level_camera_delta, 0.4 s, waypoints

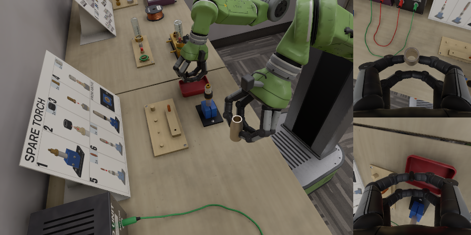R -29 585 687, -29 94 -17, 85 34 40, 5, tips 19 -11 130, 18 10 131, -18 5 128, -18 -6 129. L 88 445 330, -49 83 -27, -48 1 88, 20, tips 18 17 131, 18 -20 131, -18 -5 131, -18 5 131. Base. Camera 640, -9 75 65, 99 12 0

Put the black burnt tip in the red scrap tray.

R502529498500500500495t500507495i500486491m500491494r500510494 L500500500500500500485t501492495i498512495m500512493r500488493 B500500500
